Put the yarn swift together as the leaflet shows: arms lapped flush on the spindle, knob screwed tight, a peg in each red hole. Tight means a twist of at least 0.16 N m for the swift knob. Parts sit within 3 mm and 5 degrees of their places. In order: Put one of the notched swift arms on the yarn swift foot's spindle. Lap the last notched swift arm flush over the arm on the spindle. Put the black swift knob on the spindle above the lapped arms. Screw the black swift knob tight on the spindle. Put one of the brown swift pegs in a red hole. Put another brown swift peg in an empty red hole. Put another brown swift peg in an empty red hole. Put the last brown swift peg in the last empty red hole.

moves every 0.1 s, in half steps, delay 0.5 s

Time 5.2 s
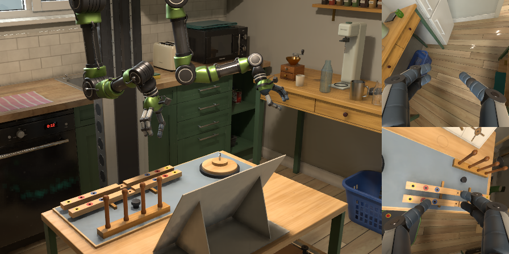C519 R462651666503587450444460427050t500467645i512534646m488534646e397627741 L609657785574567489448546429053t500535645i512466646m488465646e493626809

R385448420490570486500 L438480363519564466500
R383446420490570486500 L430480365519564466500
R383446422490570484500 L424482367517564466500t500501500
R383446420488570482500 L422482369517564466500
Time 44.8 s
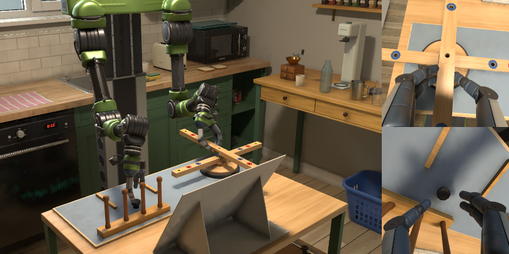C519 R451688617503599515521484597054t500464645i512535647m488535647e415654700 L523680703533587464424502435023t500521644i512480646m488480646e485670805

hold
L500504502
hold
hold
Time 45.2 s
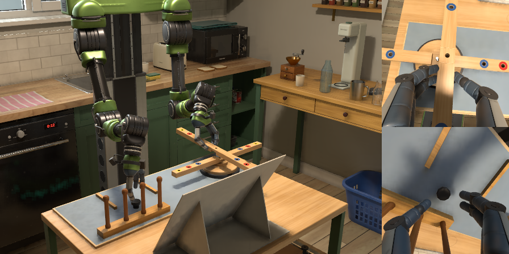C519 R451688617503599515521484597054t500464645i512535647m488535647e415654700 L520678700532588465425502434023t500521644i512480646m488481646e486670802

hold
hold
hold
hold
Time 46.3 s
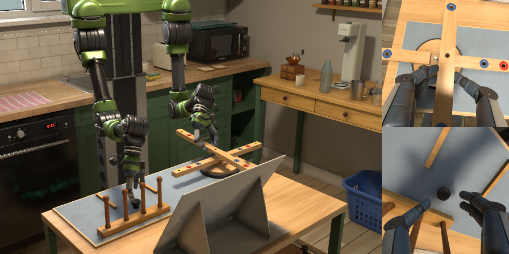C519 R451689617503599515521484597053t500464645i512534647m488535647e415654700 L520680700533588465424502435023t500521644i512480646m488480646e486670803

L502510506
Ri500503500 L500508502
L498506502
L498506502
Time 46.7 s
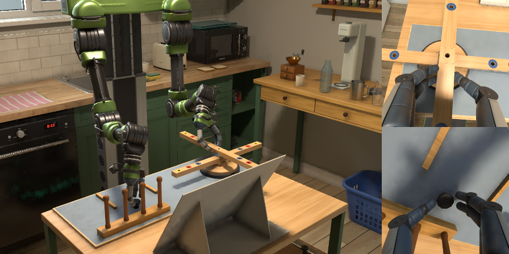C519 R451697617503599516521484597032t500476643i512525645m488526645e414655702 L523681704536585460424502435023t500521644i512480646m488480646e484670808

L498508502
L498508502
L498508502
hold
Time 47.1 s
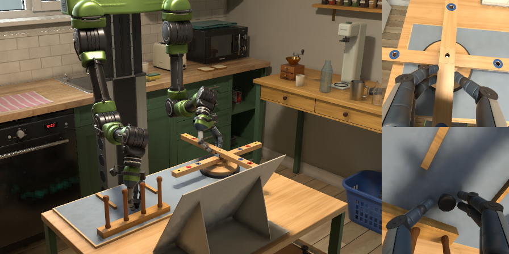C519 R451698617503599516521484597045t500469645i512531647m488531646e414655702 L524683704536584459424502435023t500521644i512480646m488481646e482670810

hold
L500500502
hold
hold
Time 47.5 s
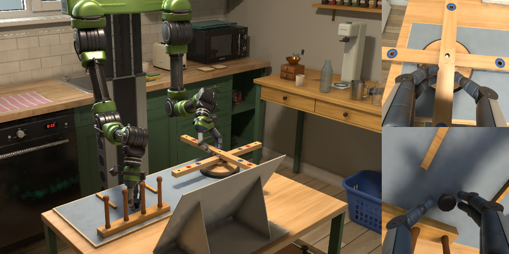C519 R451698617503599515521484597045t500468645i512531647m488531646e414655702 L524685704537584459424502435023t500521644i512480646m488480646e482670811

hold
hold
L500500502
hold
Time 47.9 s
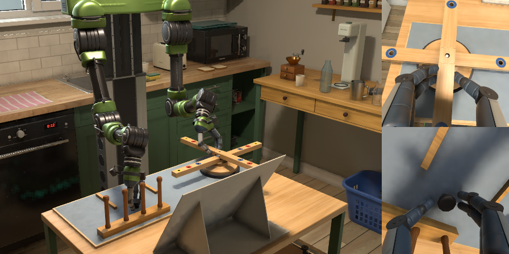C519 R451698617503599515521484597045t500468645i512531647m488531646e414655702 L524685704537584459424502435023t500521644i512480646m488480646e482670811

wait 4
Rt500508500i500495500m500495500 L500500502502500504500
Rt500509500 L500502500504498506500
Rt500504500i500495500m500495500 L500504500504498506500
Rt500504500i500495500m500495500 L500506500504498504500
Ri500495500m500495500 L500508502
Rt500502500i500498500m500499500 L500508502
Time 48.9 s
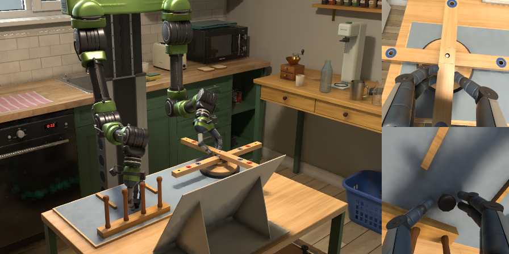C519 R451698617503599515521484597045t500469645i512531647m488531646e414655702 L524685705537584459424502435023t500521644i512480646m488480646e482670811

Rt500509497i500493498m500493498 L500508502
Rt500517493i500487495m500487495 L500506502
Rt500518493i500487495m500486495 L500504502
Rt500516494i500487496m500486496
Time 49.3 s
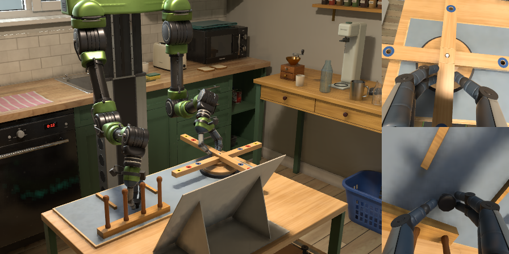C519 R451698617503599515521484597031t500476645i512525647m488525647e414655702 L524687704534586462424501435023t500521644i512480646m488481646e483670810

hold
hold
hold
hold
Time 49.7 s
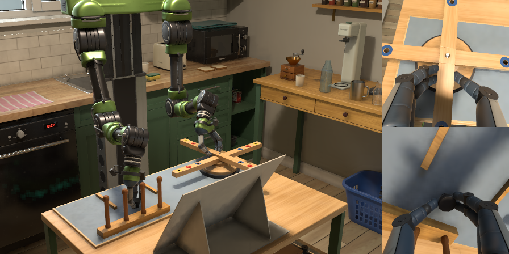C519 R451698617503599515521484597027t500479644i512522646m488523646e414655702 L524688704534586462424501435023t500521644i512481646m488481646e483670810

R498492502
R498484502
R500464502
R500448502
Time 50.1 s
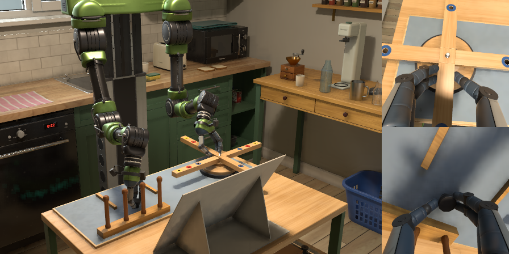C519 R451698617503599515521484597027t500479644i512522646m488523646e414655702 L524688704534586462424501435024t500521644i512481646m488481646e483670810

R500440502
R498446502t500511497
R498462502t500509498i500492498m500489497
Rt500508498i500493498m500490497
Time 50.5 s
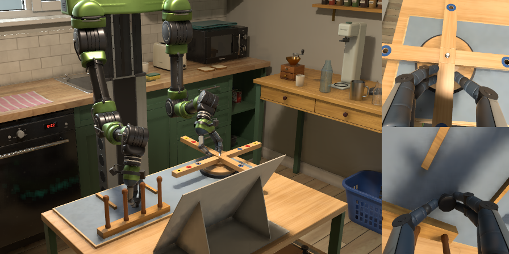C519 R451697617503599515521484597027t500479644i512522646m488523646e414655702 L524688704534586462424501435024t500521644i512481646m488481646e483670810

R500492502t500508498i500495499m500491498
Rt500506498i500496499m500493498
hold
Rt500504499i500497499m500494498
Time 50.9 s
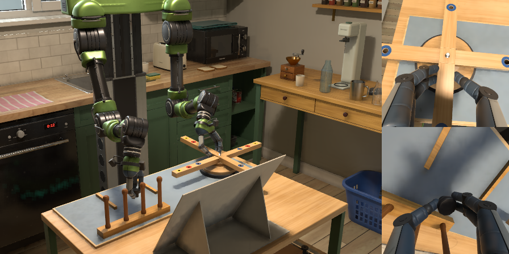C519 R451688617503599515521484597022t500482643i512519645m488522646e415654701 L524688704534586462424501435024t500521644i512481646m488481646e483670810

hold
Rt500503500i500498500m500495499
hold
hold
Rt500503499i500499500m500497499 L498500504498500498500
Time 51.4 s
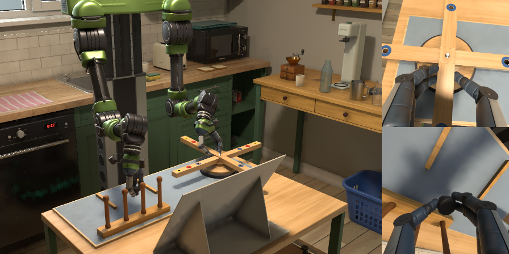C519 R451687617503599515521484597023t500481644i512520646m488522646e415654700 L524688704534586462424501435024t500521644i512481646m488481646e483670810

Rt500501499i500501500m500498499 L498502504496502496500
L498506504494502496500
Rt500499500i500501500m500499500 L498506504492502494500
Rt500502500i500499500m500497500 L500506504
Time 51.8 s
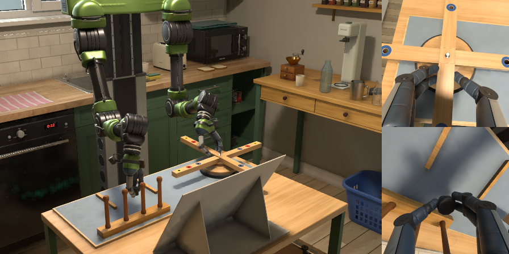C519 R451687617503599515521484597024t500480645i512520646m488522646e415654700 L524688704534586462424501435024t500521644i512481646m488481646e483670810

Rt500505499i500496499m500495499
Rt500506498m500494498
Ri500496499
Rt500504499i500497499m500495499
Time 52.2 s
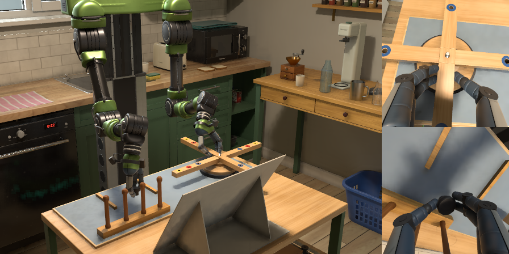C519 R451687617503599515521484597025t500479645i512521646m488522646e415654700 L524689704535585460424501435024t500521644i512481646m488481646e482670811

Rt500503499m500496499
Rt500503500i500498499 Lt500486495i500514495m500513495
Rt500502500i500498500 L498496502t500499500i500501500m500501500
Lt500501500i500499500m500499500
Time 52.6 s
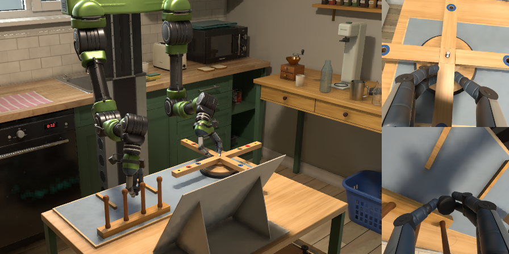C519 R451687617503599515521484597024t500480645i512520646m488522646e415654700 L524690705536583458424501435024t500521644i512481646m488481646e481670813

Ri500499500m500497499 Lt500502500i500497500m500497500
Rt500502500 Lt500503500i500497500m500497500
Rt500501500i500500499m500498500 Lt500508500i500491500m500491500
Lt500510500i500490500m500490500
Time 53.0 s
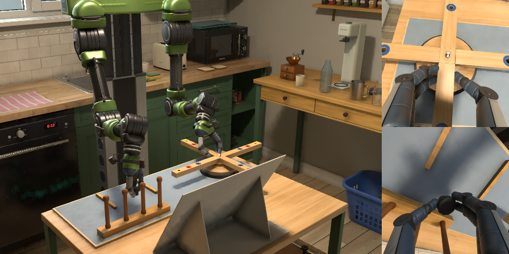C519 R451687617503599515521484597024t500480645i512520646m488522646e415654700 L524690705536583458424501435024t500522645i512480646m488480646e481670813

Ri500501500m500499500 Lt500507500
Rt500501500
Li500498500m500498500
L498494504
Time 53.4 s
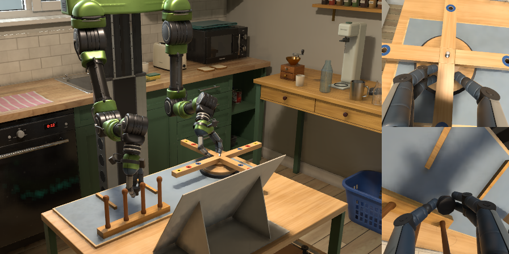C519 R451687617503599515521484597025t500479645i512520646m488522646e415654700 L524689705536583458424501435031t500525645i512477647m488477646e481670813

Rm500499500 L496484506
L492464510
L488444516
Rt500500499 L490430524500498500500
